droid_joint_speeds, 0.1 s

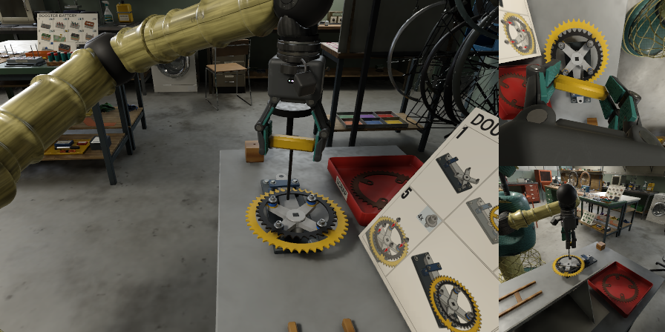R joints 102 -24 -107 114 70 -105 -112, 540 -508 1074, 0 -1 -100, -28 96 0, 79. Torso joints 507. Base. Camera 75 -714 1312, 74 47 -48, 53 -85 0

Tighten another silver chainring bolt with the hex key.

[-0.22, 0.02, -0.21, 0.02, 0.12, -0.22, -1.44, 0.39, -0.002, 0.000, 0.000, 0.00]
